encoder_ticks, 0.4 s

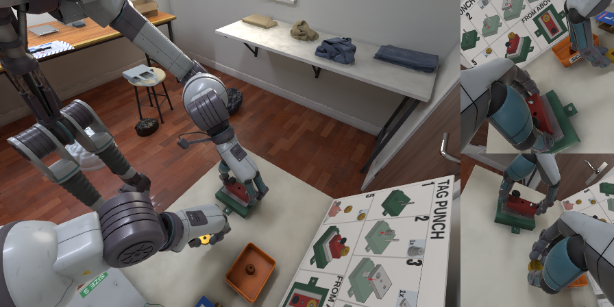R joints 66 53 -69 112 63 -51 4, 620 -127 67, 0 0 -100, 62 79 0, 17, tips 22 38 153, 34 77 154, 9 74 154. L joints 44 29 -46 115 18 -83 39, 639 46 61, 4 2 -100, -97 23 -3, 79, tips 22 -8 153, 30 -107 155, 6 -108 155. Torso joints 537. Base. Camera 750 -295 607, -26 62 -74, 91 42 3
2801,2652,1257,3321,2769,1467,2094,17,22,38,153,34,77,154,9,74,154,2551,2383,1528,3361,2255,1108,2493,79,22,-8,153,30,-107,155,6,-108,155,537,0,0,2048

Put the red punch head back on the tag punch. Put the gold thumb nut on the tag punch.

2801,2652,1257,3320,2770,1467,2093,2,24,53,149,32,68,151,8,68,152,2549,2383,1528,3360,2254,1111,2492,64,23,-25,153,30,-97,155,6,-102,154,537,0,0,2048
